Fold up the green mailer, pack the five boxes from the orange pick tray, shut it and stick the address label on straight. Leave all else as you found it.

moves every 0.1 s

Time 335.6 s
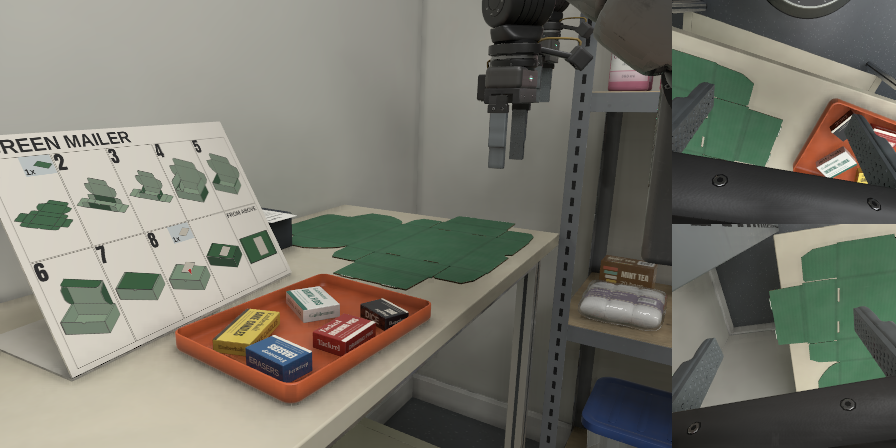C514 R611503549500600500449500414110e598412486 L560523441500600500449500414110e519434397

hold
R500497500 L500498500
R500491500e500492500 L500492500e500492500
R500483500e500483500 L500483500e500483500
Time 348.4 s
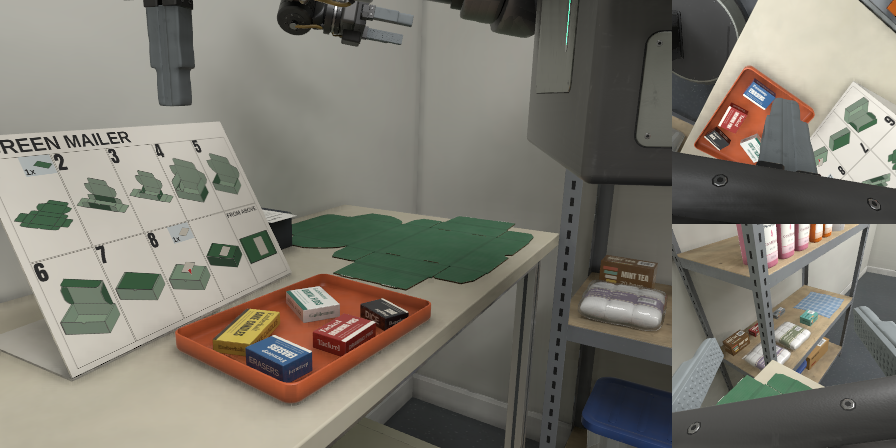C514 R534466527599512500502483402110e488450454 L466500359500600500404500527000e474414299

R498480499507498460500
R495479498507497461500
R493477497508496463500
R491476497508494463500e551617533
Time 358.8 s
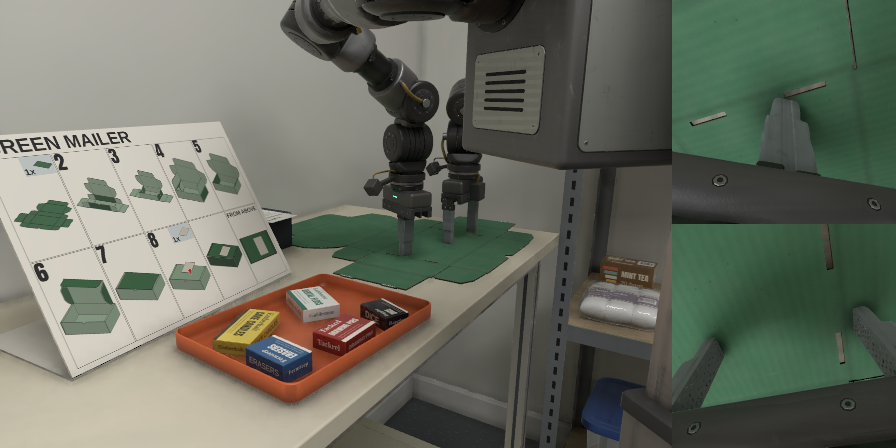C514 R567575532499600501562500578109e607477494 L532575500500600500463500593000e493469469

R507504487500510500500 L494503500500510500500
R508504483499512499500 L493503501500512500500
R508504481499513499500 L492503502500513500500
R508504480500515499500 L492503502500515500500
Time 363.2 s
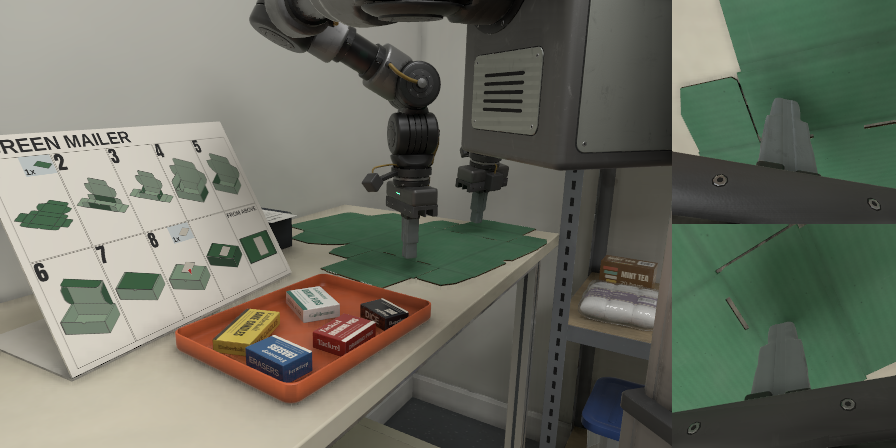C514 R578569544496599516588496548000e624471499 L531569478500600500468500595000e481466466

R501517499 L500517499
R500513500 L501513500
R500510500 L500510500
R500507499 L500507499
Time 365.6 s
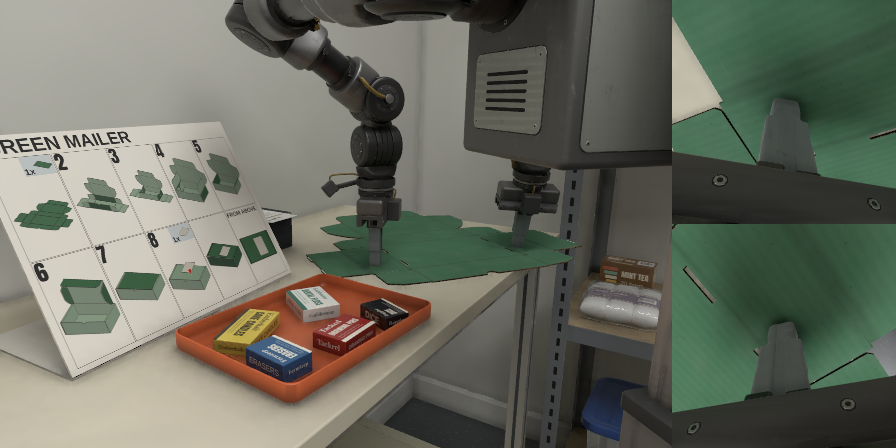C514 R592574513496598518599506491000e648476500 L516575484500600499527500596000e473469462

hold
R501505498
hold
R501504498
R501497498
R500490501
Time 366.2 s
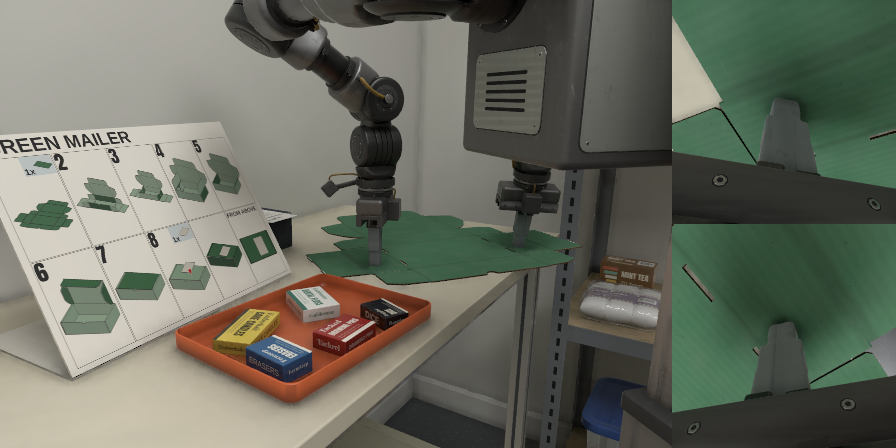C514 R592574513496598517599506491000e648476500 L516575484501600499527500596000e472468462

R495490513500498499500
R491495526500495499500
R486499539500492498500
R484500547500490498500
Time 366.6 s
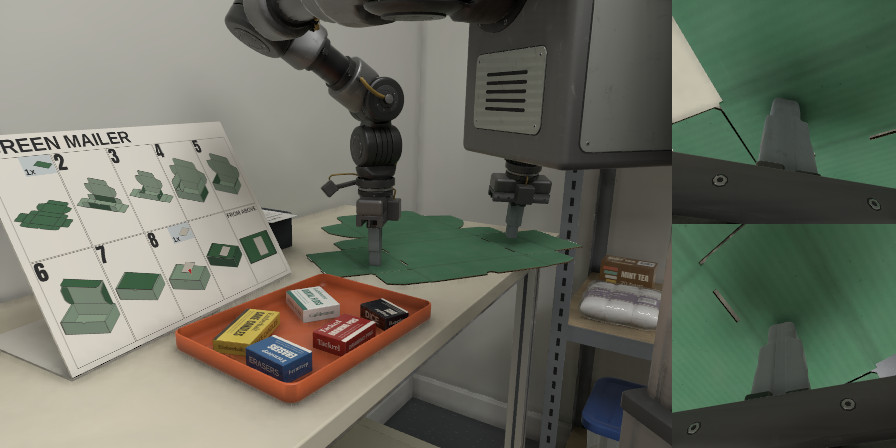C514 R590571519496598517600505496000e644474501 L516575484501600500527500596000e472469462

R482500551500489498500
R483500550501489498500
R485499543501490499500
R488500533501492499500
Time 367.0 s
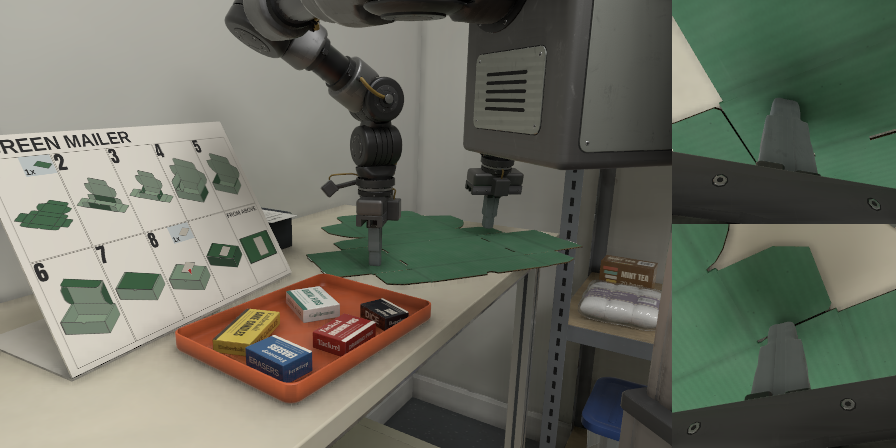C514 R583571542496599516599502513000e631475500 L516575484501600499527500596000e472468462

R493506519
R496512508
R500514502
R500512501
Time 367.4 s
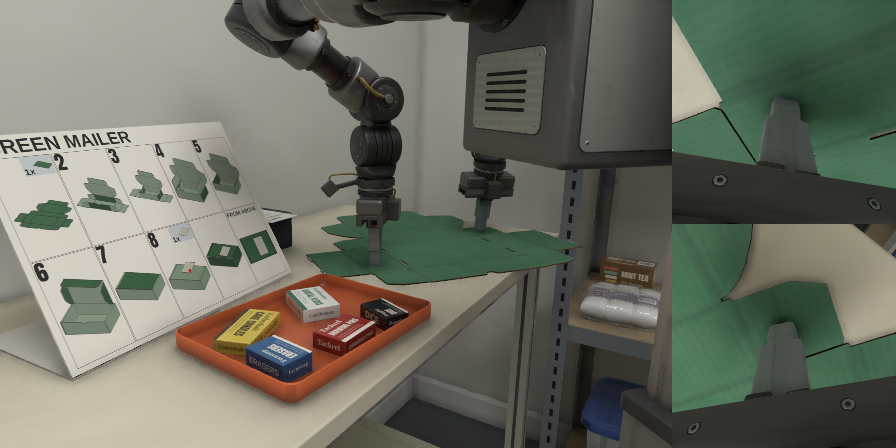C514 R581574546496599517599501517000e625478499 L516575484501600499527500596000e472468462

R499507501
R500506501
R503506497500502500500 L497506503500502500500
R507506493499505500500 L496506504500505500500
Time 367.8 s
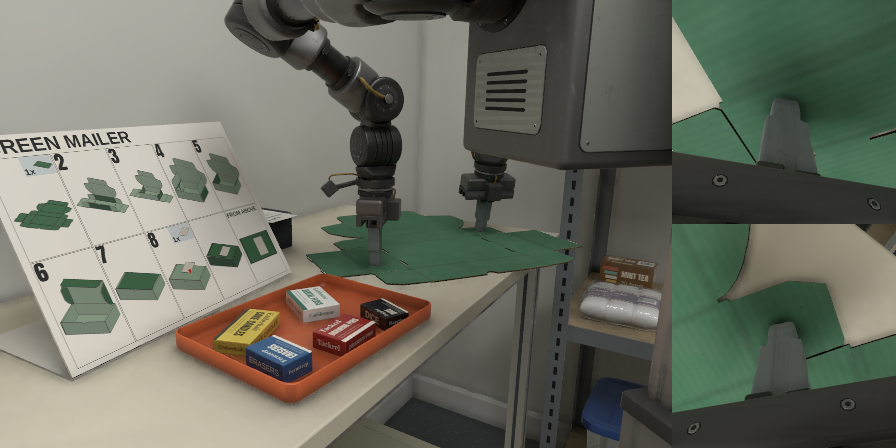C514 R582574546496598518599501516000e626478499 L516575485501600500528500596000e472468462

R511506488499507501500 L495506506500507501500
R514506485499508501500e521499504 L495506506500508501500
R516506483499508501500e524498503 L495506507500508500500
R515506484498508501500e522501502 L496506508500508500500
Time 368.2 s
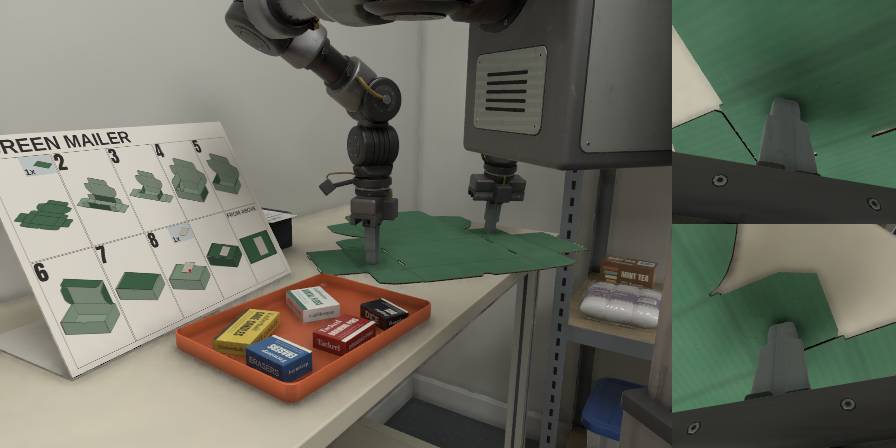C514 R586574540496598518600503505000e634477500 L514575486500600500538500593000e473468462

R513506486498507501500e517502502 L496506508500507500500
R510506488498506500500 L497506507500506500500e500506500
R506506492 Le499507500
hold
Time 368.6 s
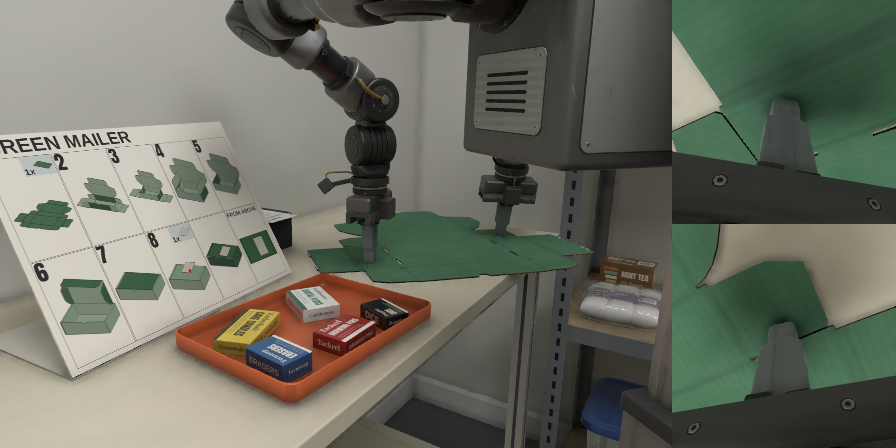C514 R590574536496598518600504497000e640477501 L514575488500600499545501589000e473468462

R501505499499500500500
R500505499 L498506501
hold
R501505498
